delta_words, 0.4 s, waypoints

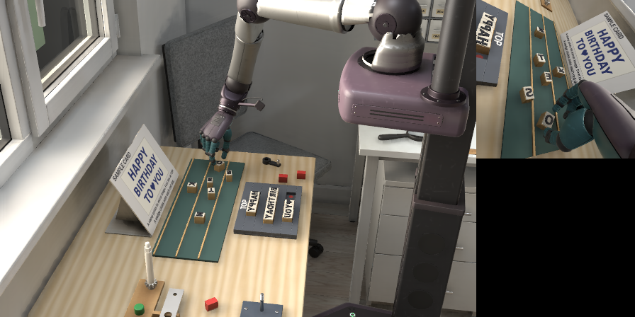R -58 946 1588, 0 100 0, -63 0 -78, 18, tips 15 24 124, 15 70 125, 7 43 74, -10 40 66, -21 39 59. Base. Camera 986, 0 51 86, 100 0 0

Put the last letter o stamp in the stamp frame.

R down 12 near 1 close 1t500500500i500500500m500500499r500500500l499500500 B500500500
